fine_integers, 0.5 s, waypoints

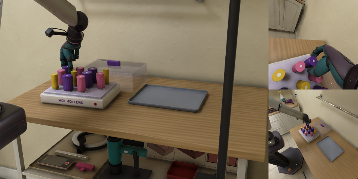R 544 -25 100, -2 2 -100, 71 70 0, 48, tips 15 15 124, 23 78 125, 7 78 125, -10 41 65, -22 40 59. Base. Camera -653 -699 488, 90 29 -34, 30 -95 -2
54356,-2478,10027,-11996,-28700,-159,4792,1508,1530,12418,2333,7829,12549,682,7815,12503,-978,4130,6451,-2193,3962,5871,0,0,0

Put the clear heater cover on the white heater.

54805,-3093,14088,-12364,-28538,-150,3076,1521,2380,12423,2331,6839,12550,604,6943,12504,-977,4028,6605,-2095,3857,6008,-11,9,-1
